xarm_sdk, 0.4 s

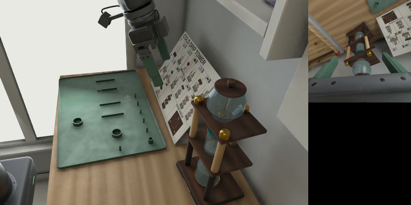R 563 19 413, 35 -14 -93, 39 92 1, 110. Base. Camera 416 -498 734, 19 76 -62, 97 -22 3
arm.set_servo_cartesian([562.9, 18.6, 413.5, 179.6, 22.1, 156.8])
arm.set_gripper_position(849)
base.move(0.0, 0.0, 0.0)

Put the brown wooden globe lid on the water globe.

arm.set_servo_cartesian([547.4, 26.5, 407.9, 179.8, 20.2, 156.4])
